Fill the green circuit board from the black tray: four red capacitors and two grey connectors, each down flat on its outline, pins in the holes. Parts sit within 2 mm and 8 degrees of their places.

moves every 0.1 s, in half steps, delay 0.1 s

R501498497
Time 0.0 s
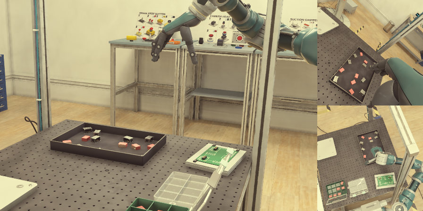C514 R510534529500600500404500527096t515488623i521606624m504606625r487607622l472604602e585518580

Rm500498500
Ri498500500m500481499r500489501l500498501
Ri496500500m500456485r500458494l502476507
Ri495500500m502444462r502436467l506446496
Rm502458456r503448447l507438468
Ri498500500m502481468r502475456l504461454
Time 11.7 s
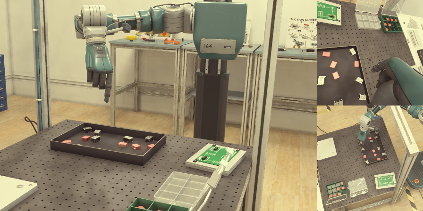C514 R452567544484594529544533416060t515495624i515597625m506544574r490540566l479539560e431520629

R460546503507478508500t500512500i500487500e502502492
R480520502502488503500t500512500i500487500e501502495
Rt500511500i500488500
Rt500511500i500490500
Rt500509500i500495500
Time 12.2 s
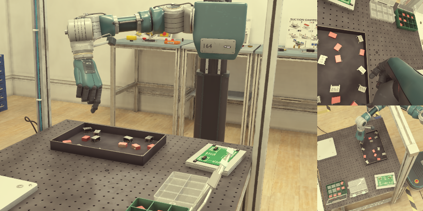C514 R446573544478593530552537423034t515512625i515579625m506544574r490540566l479539560e431521627

Rt500502500i500496500
Rt500502500
R504498502i500497500
R504496502t501512498i501488498m500500498r500500498l500500498
R504496502t500501500i500499500m501500500r500499500l501500500
Rt499500500i500503500m500500501r500500501
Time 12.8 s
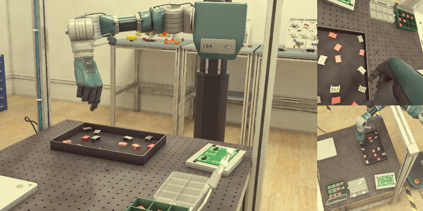C514 R446573544478593530551537423019t516522624i516569625m506543573r490540565l479539559e431521628

Rt499496501i499506501r500500501l500500501
hold
R508504502498500504500
R521514504491498508500
R540528509479496515500
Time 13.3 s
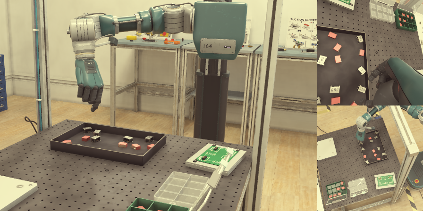C514 R448574544475593527551536422026t515518625i515575626m506543575r490540566l478539560e431521629

R559542513465494523500
R572552515457492526500
R579556515454488528500
R581558514455486527500
R577554512457484526500
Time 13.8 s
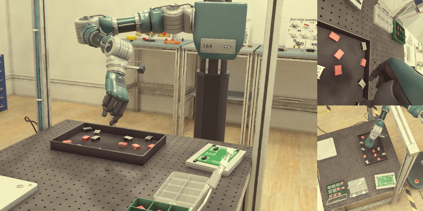C514 R463587546455589493551520416026t515518625i515575626m506543575r490540566l478539560e430523637

R573554512459484525500t500501500i500499500
R570554512460482526500
R567550511462482525500
R552538509468486521500
R532524507479492515500
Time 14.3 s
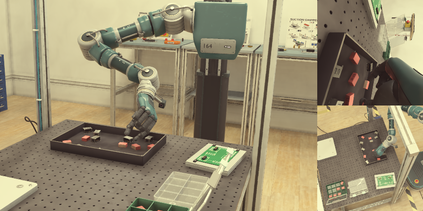C514 R483601548440566454562502421025t515519625i515574626m506543575r490540566l478539560e435541636

R515510502490496506500
R505502501497498502500
hold
hold
hold
R502500499
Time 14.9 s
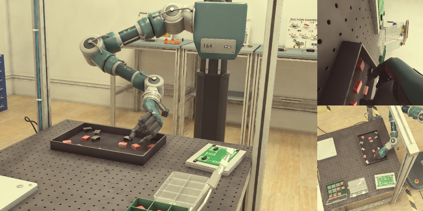C514 R484602548439562450563500422025t515519625i515574626m506543575r490540566l478539560e435543636

R502508499e499496494
R501516502
R501520502
R502520503503500501500
R503512501
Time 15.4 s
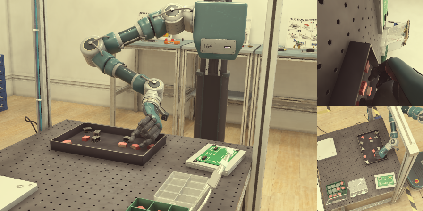C514 R484607548439562451563500422025t515519625i515574626m506543575r490540566l478539560e436544635

R503508501500500500500
hold
hold
hold
Rt500506500i500495500
hold
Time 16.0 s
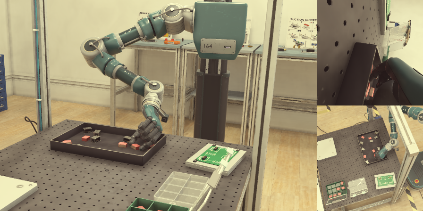C514 R484608548439562451563500422023t515520625i515574626m506543575r490540566l478539560e436545635

Rt500506500i500495500
Rt500506500i500494500
Rt500505500
Rt500505500i500494500
Rt500507498i500493498m500500499
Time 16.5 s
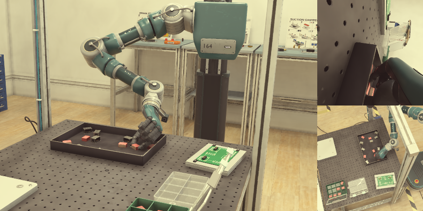C514 R484608548439562451563500422012t515528625i515566626m506543574r490540566l478539560e436545635

Rt502522492i503478492m500500497r500500498l501500498
Rt504535484i506466484r500500497
Rt505539481i507463481m500500497l501501497
Ri508462481m500500497r500500497
Ri507462481m500500497r500500497l501500497
Rm500500497l500500498
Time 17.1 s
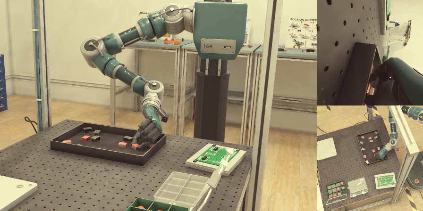C514 R484608548439562451563500422009t515531624i515565625m506544570r490540562l479540556e436545635

Rm500500497r500500497l500500498
Ri507462480m500500497l500500498
R504492500502502499500
R511480498504504495500m500500497r500501497l500501498
R527464495509512488500
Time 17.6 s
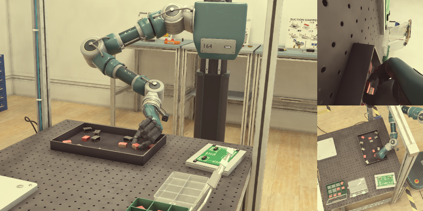C514 R485606548439564452562501422009t515531624i516565625m506544566r490540559l479540553e436545634

R548448490516524476500
R566448486522530466500m500501498r500501499l500501499
R575460485523534461500
R575476485521536457500
R575486485519536454500r499501499e539526444
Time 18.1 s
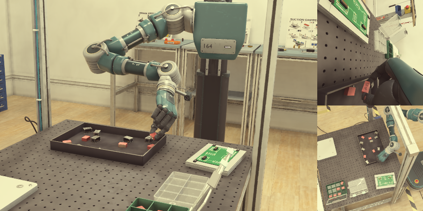C514 R502596545455587481538500407009t515531624i516565625m506545563r490541557l478542551e444550619

R573494486516538453500
R573494486512538453500
R572496487506536452500
R572498487503536451500
R573500489501536451500
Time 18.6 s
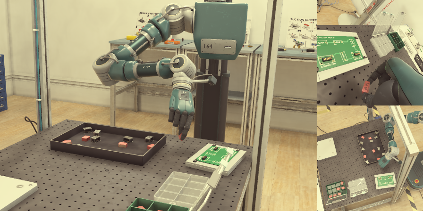C514 R524596541496600500504500400009t515531624i516565625m506545563r489542556l478542551e455560611

R571500490497536453500
R569500491493536453500e538544512
R572500492490536452500e540548520
R573506493487536452500e550556528
R573514493484536454500
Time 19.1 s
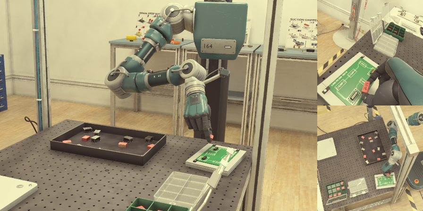C514 R545596538540591487469500405009t515531624i516565625m506545563r489542556l478542551e467574615

R562518495485530463500
R543518498487522475500
R525514499492512486500
R512506500496506493500
hold
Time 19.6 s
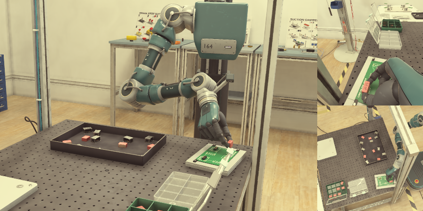C514 R555599536555579471453500412009t515531624i516565625m506545563r489542556l478542551e477583622

R501500502
hold
hold
hold
R501502502
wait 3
R503502501499500503500
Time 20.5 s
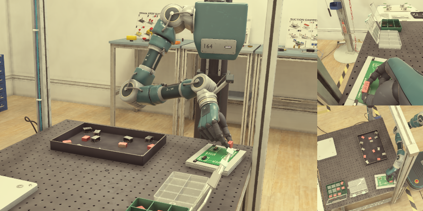C514 R555600536555579471453500412009t515531624i516565625m506545563r489542556l478542551e477583623

R503508501
R503510501498500501500
R503510501498500501500
R501508502
R501506502
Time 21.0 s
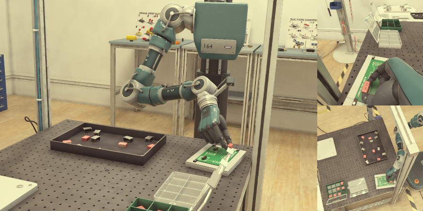C514 R555602536554579470453499412009t515531624i516565625m506545563r489542556l478542551e478584623

R503506501
hold
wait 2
R504504502
R502504503
R502502503
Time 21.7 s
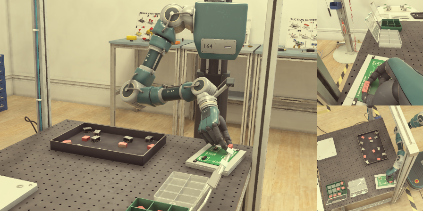C514 R555602536554579470453499412009t515531624i516566625m506545563r489542556l478542551e478584624

R499502503
R500502500
hold
R502502499
R503502498
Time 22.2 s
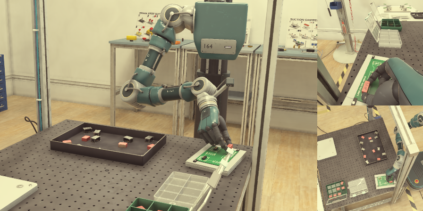C514 R555602536554579470453499412009t515531624i516565625m506545563r489542556l478542551e478584624

R504502500
R504502502
hold
hold
R501498502
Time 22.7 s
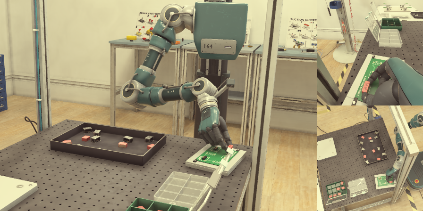C514 R555603536553579470453499412009t515531624i516565625m506545563r489542556l478542551e478584624

hold
hold
R501500502
R502502503
R502504503
R502504503t505536483r500501500
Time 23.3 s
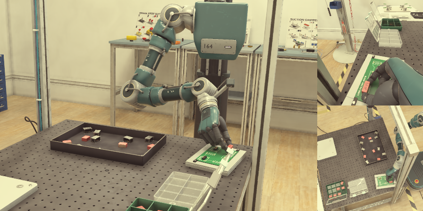C514 R555603536553579470453499412009t515531624i516565625m506545563r489542556l478542551e478584624

R502504503
R501504502
hold
R503502501
hold
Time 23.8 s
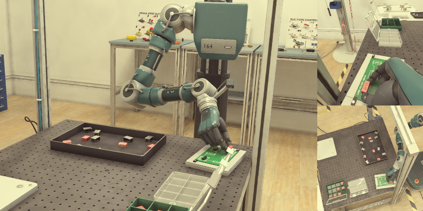C514 R555604536554579470453498412009t516531624i516565625m506545563r490543556l478542551e478584624

hold
R502504503
hold
hold
R501500502500500500500
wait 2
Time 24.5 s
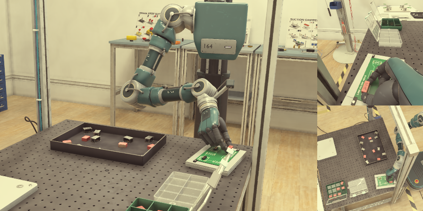C514 R555604536554579470453498412009t516531624i516565625m506545563r490543556l478542551e478584624

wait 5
Rt503535484i506463481
Rt501518494i502481493
Rt500499500i500500501
Ri500501500
Rt500499500i501502500
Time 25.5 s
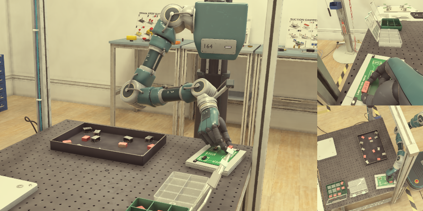C514 R555604536554579470453498412012t516529624i516567626m506545563r490543556l478542551e478584625

R503500501t500499499
Rt500497500i500502500
Rt499492500i499506500m500499505r500499504l500499503
Rm500498507r500499503
Ri499503499m500499509r500498507l501497504
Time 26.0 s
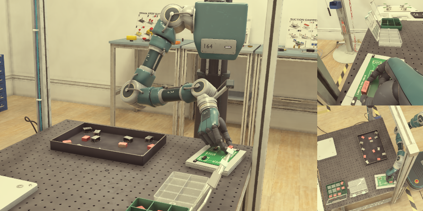C514 R555604536554579470453498412021t516522624i516573626m506543567r490542559l478541554e478584624

Rt500499500i500499500m500500506l501499504
Ri500498500m500501504r500500504l501499504
Rt500501500m500500502r500500502
Rm500500502r500500502l500500502
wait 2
R493492504502496503500
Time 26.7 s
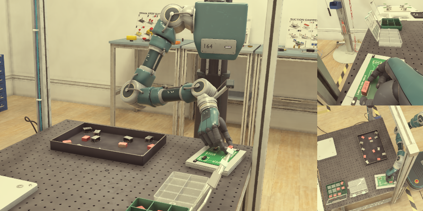C514 R555604536554579470453498412021t515522624i515572625m506543574r490541565l478539559e478584624

R482482509504488511500t500499500i500501500
R462474514509478523500t500497500i500503500
R441470519512468532500
R427474523514460538500
R424486525511456542500e420424480
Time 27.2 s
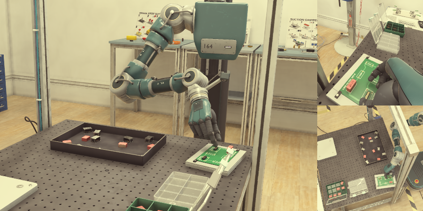C514 R542598541539591488475498403025t515519624i515575625m506543574r490541566l478539559e463573619

R425494526508456544500e428428489
R426496528503458545500e437432500
R426498528501458544500
R426500528496456544500
R425502531493456544500
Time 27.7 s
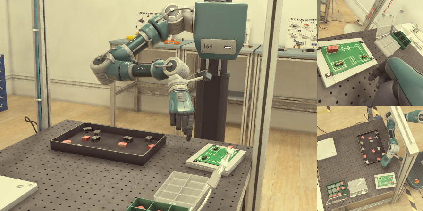C514 R519598548500600498517498401025t515519624i515575625m506543574r490541566l478539559e446555620

R426500533489458544500
R426500533486458543500
R425502534483458541500
R423502535479458538500
R422502537476458538500
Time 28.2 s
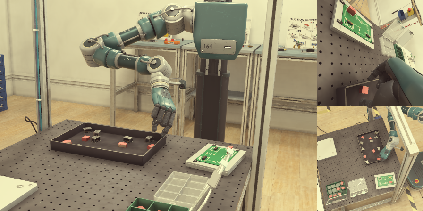C514 R497598557466591476555499416025t515519624i515575625m506543574r490541566l478539559e434540637

R421502536474460534500
R423504535472460531500
R436504529475466524500
R455504522481476516500
R477502512489486509500
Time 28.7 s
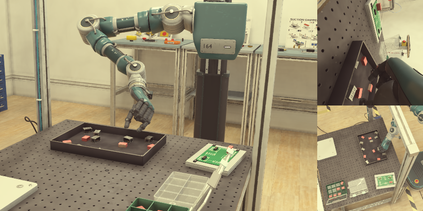C514 R478598564457571444579500439025t515519624i515575625m506543574r490541566l478539559e429522656

hold
hold
R503498501
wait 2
R503496501
hold
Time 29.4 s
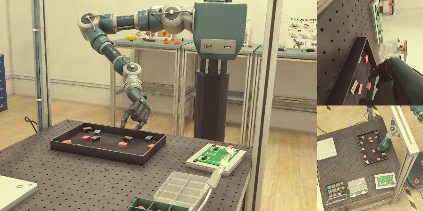C514 R476598564458570442581500441025t515519624i515575625m506543574r490541566l478539559e429521657

hold
R501502502
R500518500
R500532500501498502500
R502538499
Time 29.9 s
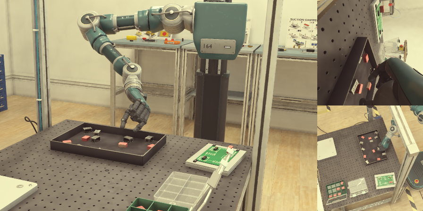C514 R476600564458570442581500441025t515519624i515575625m506543574r490541566l478539559e429523656

R501534502
R503524501
R503514501
hold
hold
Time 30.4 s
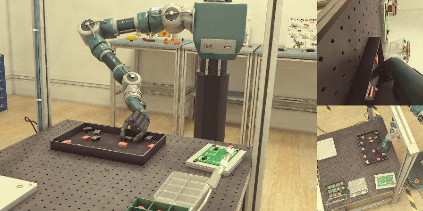C514 R476607564458570442581501441025t515519624i515575625m506543574r490541566l478539559e430527655

hold
Rt500505500i500495500
hold
Rt500505500i500495500
Rt500504500i500495500
Rt500503500i500495500
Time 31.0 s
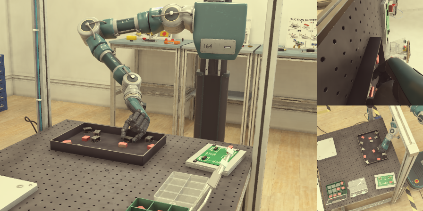C514 R476607564458570442581501441019t515523624i516571626m506543574r490541566l478539559e430527655

Rt500503500i500495500
Rt500504500
Rt501513497i502486496m500500499r500500499
Rt502527491i504472489m500500497r500500497l501500497
Rt504538483i507462481
Rm500500497r500500497
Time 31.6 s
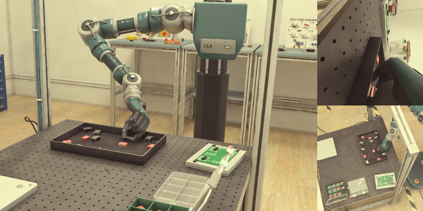C514 R476607564458570442581501441012t516527624i515565625m506543572r490541564l479539558e430527655

Rt504538483i508462481m500500497r500500497l501501498
Rm500500497l501501498
Rm500500497r500500497l500501498
hold
R508492498501504497500m500500497r500501497l500500498
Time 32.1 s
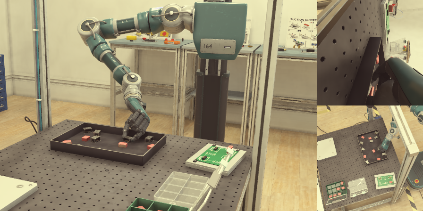C514 R476607564458570442581501441011t516528624i515565625m507544568r490541560l479540554e430527655

R519478493508510493500
R537462485517520485500m500500497r500501498l500501498e500502472
R555448474525532476500e502514452
R565448473529538471500m500501498r500501498l500501499e507528438
R572464476531540465500
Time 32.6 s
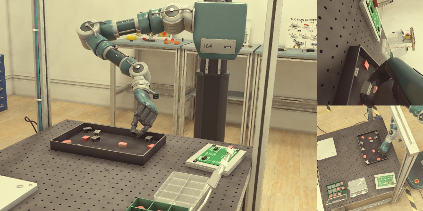C514 R487598559461585465566499425011t516528624i515565625m507544564r490542557l478541552e430531645

R572480476528542462500
R569490475525544460500
R569496475522544459500
R568498473518542456500
R569498475513542455500
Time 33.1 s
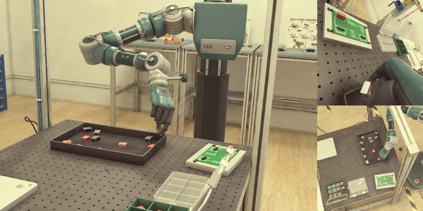C514 R507596553490599497530500405012t516528624i515565625m507545563r490542556l478541551e437544628

R568498478510544454500
R567500479504544453500
R567500479500542453500e528544492
R566502481497542453500
R567502483495544452500
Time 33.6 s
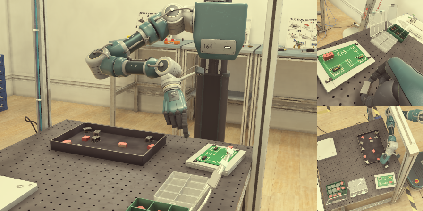C514 R527596547534594496490500401012t516528624i515565625m507545563r490542556l478541551e446557623

R568506485491544454500
R570510484486542457500
R562516486485538463500
R546520491488528472500
R528516497491516485500
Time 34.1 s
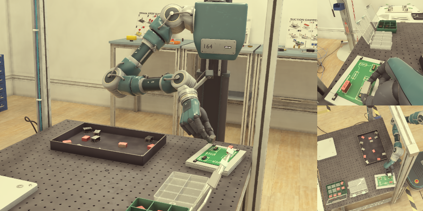C514 R544598542560574470455500411012t516528624i515565625m507545563r490542556l478541551e462577630

R512508500496508493500t503538482i508461480m500501499r500501500
hold
hold
hold
hold
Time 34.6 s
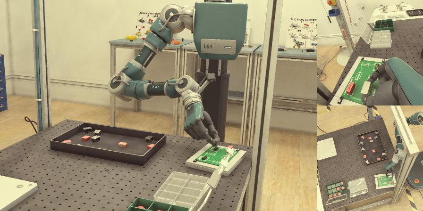C514 R545599541561572467452500412012t514528624i515565625m507546563r490543556l478541551e464579632

R503500501
R503502501
hold
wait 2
R501500502498500501500
R501504502497500502500
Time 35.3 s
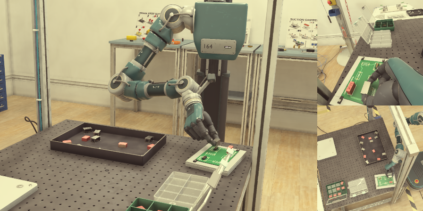C514 R545600541561572467452500412012t514529624i515565625m507546563r490543556l478541551e465579632

R501508502
R503508501
R503506501
R503506501
R503506501
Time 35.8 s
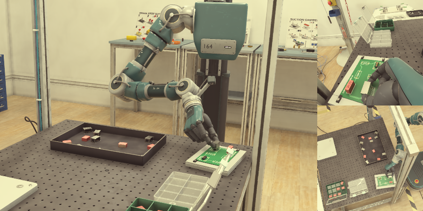C514 R545602541561572466452499412012t514529624i515565625m507546563r490543556l478541551e465580633

hold
R503502501
R503502501
R502502503
R500502504
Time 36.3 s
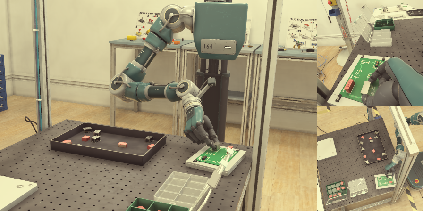C514 R545603541561572466452499412012t514529624i515565625m507546563r490543556l478541551e465580634

R499502503
R499504503
R498504501
R500504500
R502502499
